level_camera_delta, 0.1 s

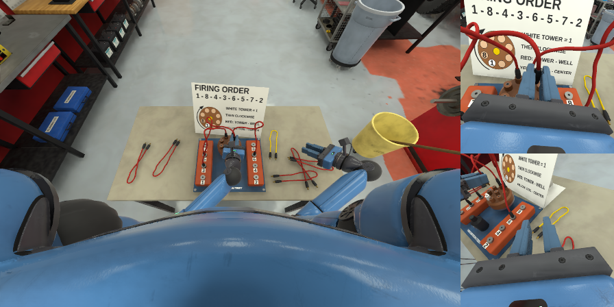R 348 611 339, -61 44 66, 73 0 68, 23. L 20 641 412, 6 26 97, 99 9 -8, 14. Base. Head 0 63. Camera 832, 0 89 45, 100 0 0

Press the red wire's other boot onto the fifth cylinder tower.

R500500500 L514521528490504493486 B500500500
